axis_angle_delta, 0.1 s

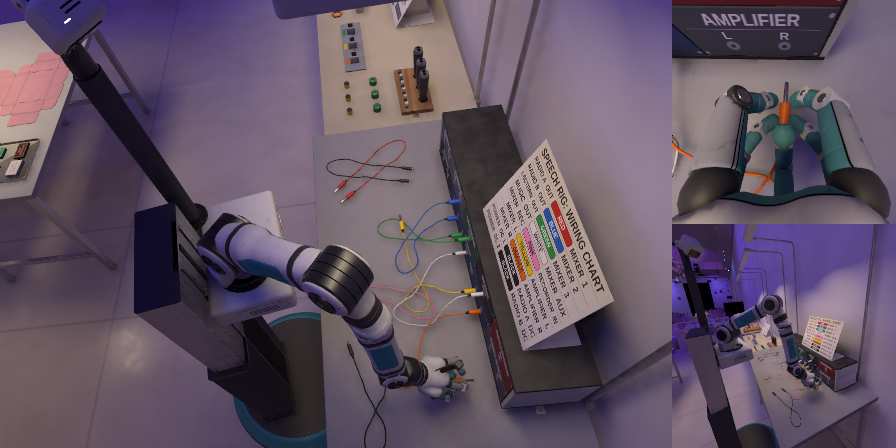R 510 -328 916, 66 -9 -74, -68 -48 -55, 25, tips 0 -25 147, 24 -8 147, 5 14 144, 12 -17 93, -15 -1 145. Base. Camera 286 -592 2225, 2 54 -84, 96 -23 -13

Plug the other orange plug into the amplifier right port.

position: 3.3 -0.3 -1.7; rotation: -0.31 0.33 -0.89 1.1; gripper: 1.0; thumb: 0.0 0.0 0.0; index: 0.0 0.0 0.0; middle: -0.9 -0.8 -0.7; ring: 0.0 0.0 0.0; little: 0.9 0.6 -0.6
base: 0.0 0.0 0.0
